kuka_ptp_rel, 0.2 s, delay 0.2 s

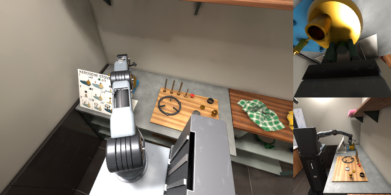R joints 66 77 37 0 66 44, 313 -582 124, 0 0 -100, -94 35 0, 33. Torso joints 594. Base. Head -75 52. Camera -40 93 835, 16 -59 -79, -97 -26 0

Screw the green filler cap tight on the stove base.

PTP_REL {A1 0.05, A2 0.07, A3 -0.14, A4 0.01, A5 0.10, A6 4.20}
GRIP(28.0)
